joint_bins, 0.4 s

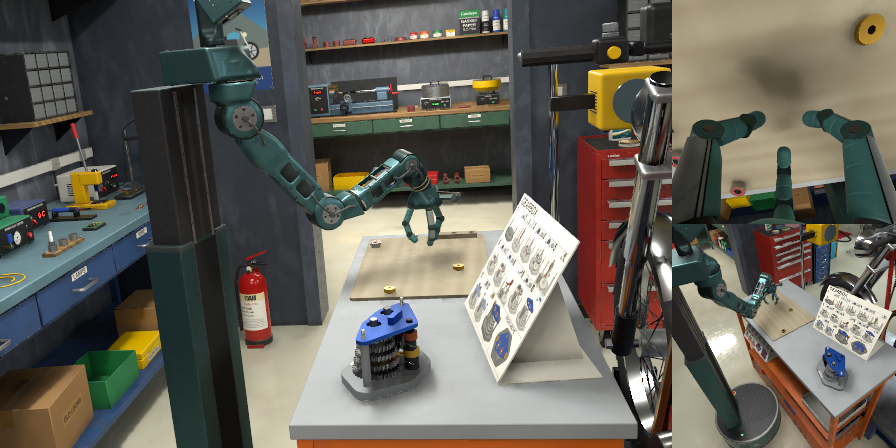R joints -44 31 88 11 -81 165, 441 370 70, 0 -1 -100, -49 -87 1, 51, tips 0 -34 152, 29 17 153, -29 17 152. Torso joints 725. Base. Camera 972 -1595 633, -37 90 -24, 93 36 -9

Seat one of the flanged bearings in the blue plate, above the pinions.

95 149 83 124 156 134 88 128 128 128 128 128 128 128 128 128 128 128 128 128
